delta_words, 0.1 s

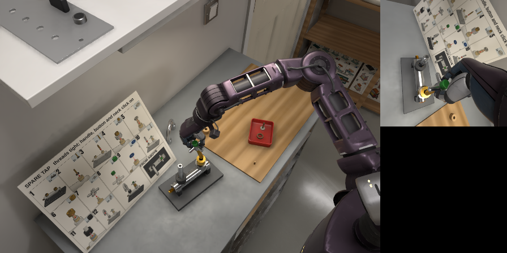R 9 784 525, 26 97 -5, -96 26 10, 8, tips 13 24 104, 13 52 106, 5 38 53, -8 36 47, -18 35 43. Base. Camera 965, -1 79 61, 100 1 0

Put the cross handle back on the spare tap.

R right 2 down 2 near 2 tipaway 0 close 8t501511497i501490497m500500500r500500500l500500500 B500500500
